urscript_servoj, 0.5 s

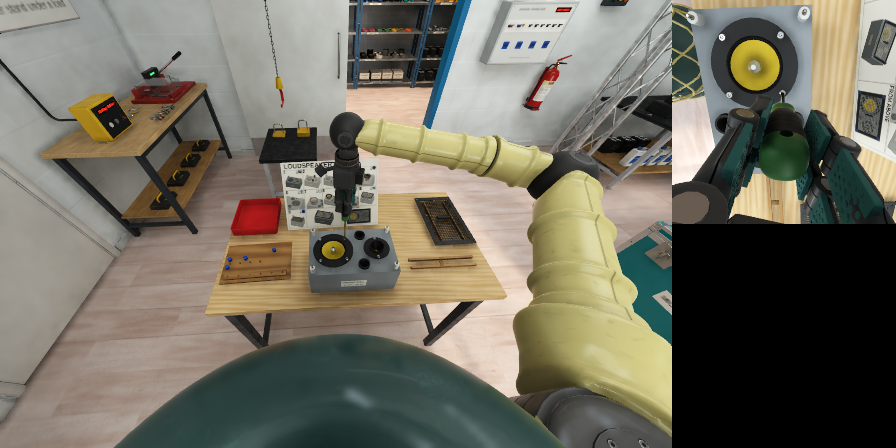R joints 89 41 97 116 -87 -96 6, 641 -82 313, -1 0 -100, 94 -35 0, 31. Torso joints 767. Base. Head -5 48. Camera 128 -8 794, 67 -6 -74, -9 -100 0
servoj([1.5606, 0.7098, 1.6853, 2.0265, -1.5264, -1.6779, 0.1051])
rq_move(185)
set_torso([0.767])
set_base([0.000, 0.000, 0.0000])
set_head([-0.0873, 0.8386])

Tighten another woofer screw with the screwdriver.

servoj([1.5728, 0.7170, 1.6650, 2.0275, -1.5203, -1.6596, 1.1161])
rq_move(255)
set_torso([0.769])
set_head([-0.0862, 0.8383])
